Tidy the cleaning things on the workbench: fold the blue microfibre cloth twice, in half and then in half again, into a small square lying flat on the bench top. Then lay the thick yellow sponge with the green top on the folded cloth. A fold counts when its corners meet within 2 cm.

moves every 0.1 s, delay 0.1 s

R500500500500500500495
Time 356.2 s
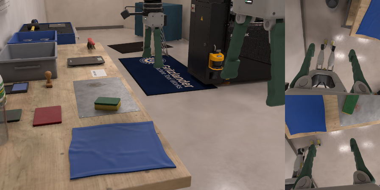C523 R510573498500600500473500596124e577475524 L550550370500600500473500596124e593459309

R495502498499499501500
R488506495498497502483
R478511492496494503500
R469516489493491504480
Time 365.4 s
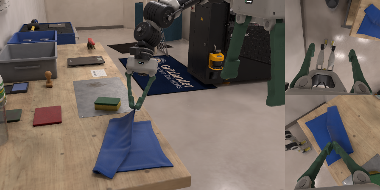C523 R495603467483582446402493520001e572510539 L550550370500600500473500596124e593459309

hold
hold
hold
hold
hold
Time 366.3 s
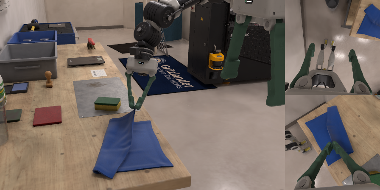C523 R495603467483582446402493520001e572510539 L550550370500600500473500596124e593459309

hold
hold
hold
hold
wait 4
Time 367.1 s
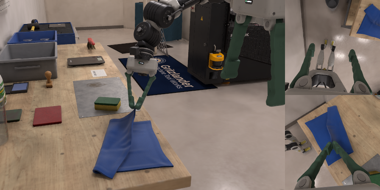C523 R495603467483582446402493520001e572510539 L550550370500600500473500596124e593459309

hold
hold
hold
hold
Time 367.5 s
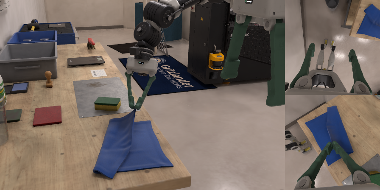C523 R495603467483582446402493520001e572510539 L550550370500600500473500596124e593459309

hold
hold
hold
hold
hold
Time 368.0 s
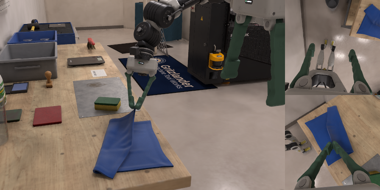C523 R495603467483582446402493520001e572510539 L550550370500600500473500596124e593459309

hold
hold
hold
hold
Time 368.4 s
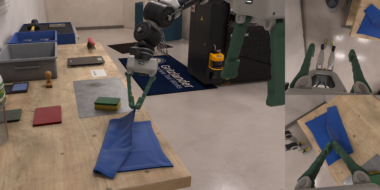C523 R495603467483582446402493520001e572510539 L550550370500600500473500596124e593459309

hold
hold
hold
hold
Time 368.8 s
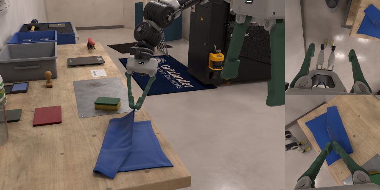C523 R495603467483582446402493520001e572510539 L550550370500600500473500596124e593459309

hold
hold
hold
hold
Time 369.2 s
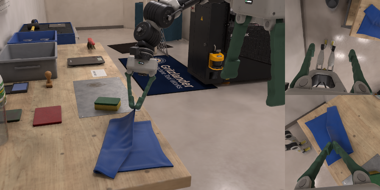C523 R495603467483582446402493520001e572510539 L550550370500600500473500596124e593459309

hold
hold
hold
hold
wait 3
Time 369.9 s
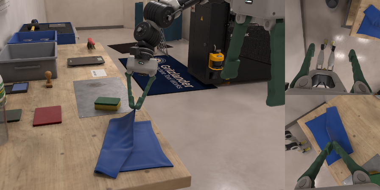C523 R495603467483582446402493520001e572510539 L550550370500600500473500596124e593459309

hold
hold
hold
hold
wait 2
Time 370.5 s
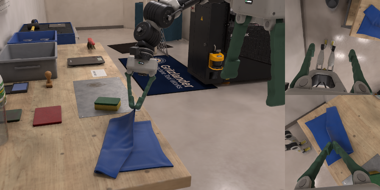C523 R495603467483582446402493520001e572510539 L550550370500600500473500596124e593459309

hold
hold
hold
hold
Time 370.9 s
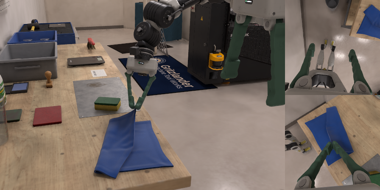C523 R495603467483582446402493520001e572510539 L550550370500600500473500596124e593459309

hold
hold
hold
hold
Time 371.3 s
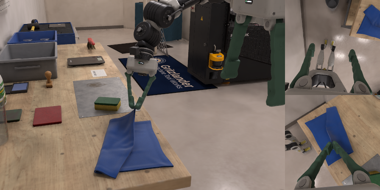C523 R495603467483582446402493520001e572510539 L550550370500600500473500596124e593459309

hold
hold
hold
hold
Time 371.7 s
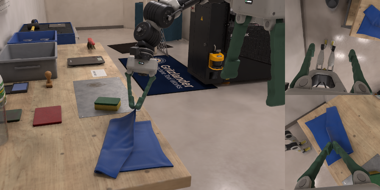C523 R495603467483582446402493520001e572510539 L550550370500600500473500596124e593459309

hold
hold
hold
hold
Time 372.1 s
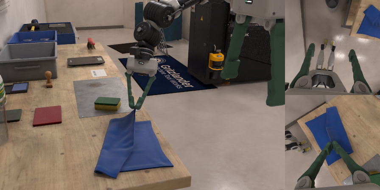C523 R495603467483582446402493520001e572510539 L550550370500600500473500596124e593459309

hold
hold
hold
hold
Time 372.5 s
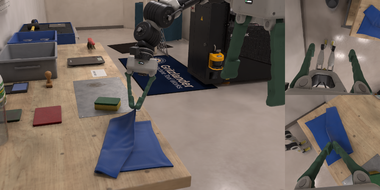C523 R495603467483582446402493520001e572510539 L550550370500600500473500596124e593459309

hold
hold
hold
hold
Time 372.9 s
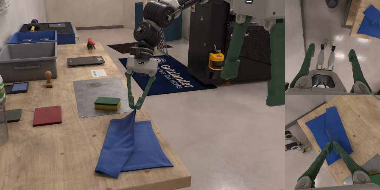C523 R495603467483582446402493520001e572510539 L550550370500600500473500596124e593459309

hold
hold
hold
hold
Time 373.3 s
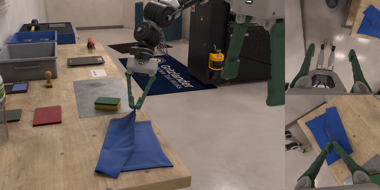C523 R495603467483582446402493520001e572510539 L550550370500600500473500596124e593459309

hold
hold
hold
hold
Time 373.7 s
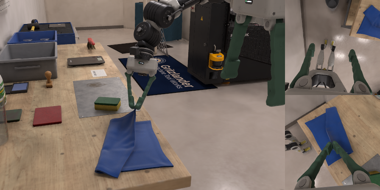C523 R495603467483582446402493520001e572510539 L550550370500600500473500596124e593459309

hold
hold
hold
hold
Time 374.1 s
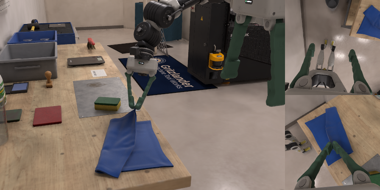C523 R495603467483582446402493520001e572510539 L550550370500600500473500596124e593459309

hold
hold
hold
hold
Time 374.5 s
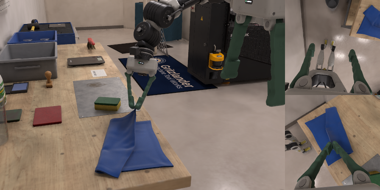C523 R495603467483582446402493520001e572510539 L550550370500600500473500596124e593459309

hold
hold
hold
hold
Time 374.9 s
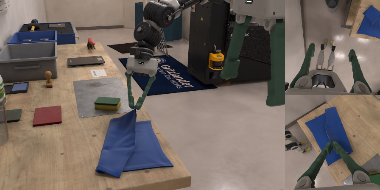C523 R495603467483582446402493520001e572510539 L550550370500600500473500596124e593459309

hold
hold
hold
hold
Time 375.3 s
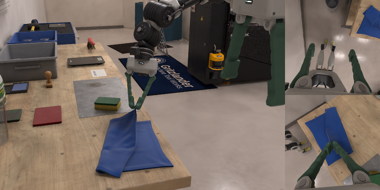C523 R495603467483582446402493520001e572510539 L550550370500600500473500596124e593459309

hold
hold
hold
hold
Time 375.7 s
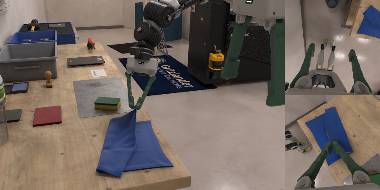C523 R495603467483582446402493520002e572510539 L550550370500600500473500596124e593459309

hold
hold
hold
hold
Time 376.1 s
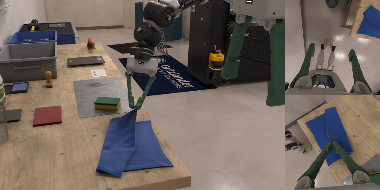C523 R495603467483582446402493520001e572510539 L550550370500600500473500596124e593459309

hold
hold
hold
hold
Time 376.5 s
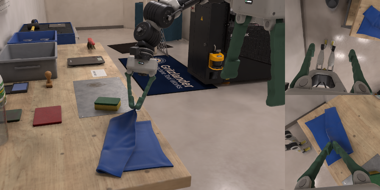C523 R495603467483582446402493520001e572510539 L550550370500600500473500596124e593459309

hold
hold
hold
hold
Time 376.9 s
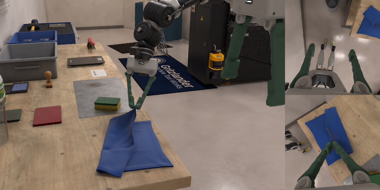C523 R495603467483582446402493520001e572510539 L550550370500600500473500596124e593459309

hold
hold
hold
hold
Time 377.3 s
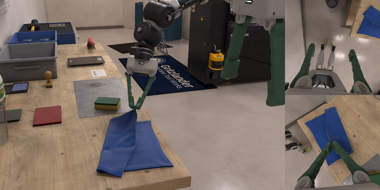C523 R495603467483582446402493520001e572510539 L550550370500600500473500596124e593459309

hold
hold
hold
hold
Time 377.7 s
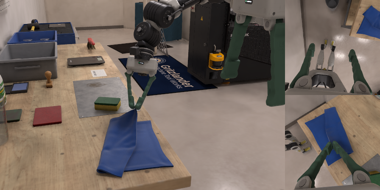C523 R495603467483582446402493520002e572510539 L550550370500600500473500596124e593459309

hold
hold
hold
hold
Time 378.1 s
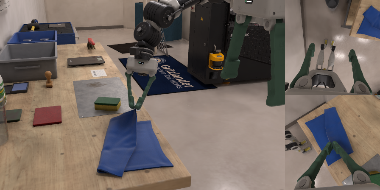C523 R495603467483582446402493520001e572510539 L550550370500600500473500596124e593459309

hold
hold
hold
hold
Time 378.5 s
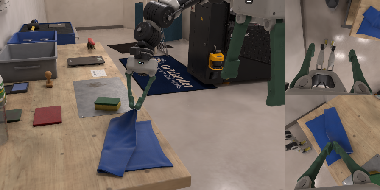C523 R495603467483582446402493520001e572510539 L550550370500600500473500596124e593459309

hold
hold
hold
hold
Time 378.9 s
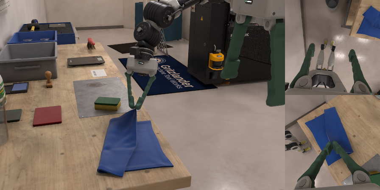C523 R495603467483582446402493520001e572510539 L550550370500600500473500596124e593459309

hold
hold
hold
hold
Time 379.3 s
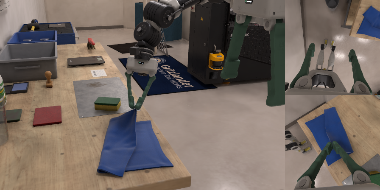C523 R495603467483582446402493520001e572510539 L550550370500600500473500596124e593459309

hold
hold
hold
hold
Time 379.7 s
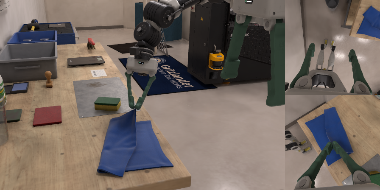C523 R495603467483582446402493520001e572510539 L550550370500600500473500596124e593459309

hold
hold
hold
hold
